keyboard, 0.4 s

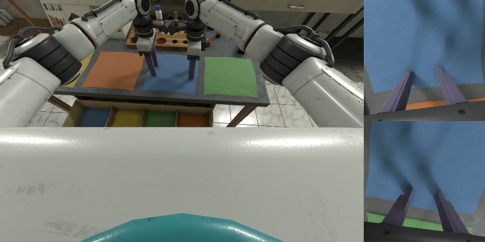R 47 445 465, 0 100 1, 7 -1 100, 52. L -137 445 486, 0 100 0, -7 0 -100, 52. Base. Head 0 66. Camera 1258, 0 91 41, 100 0 0

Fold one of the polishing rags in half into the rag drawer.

R> x7 L> x7
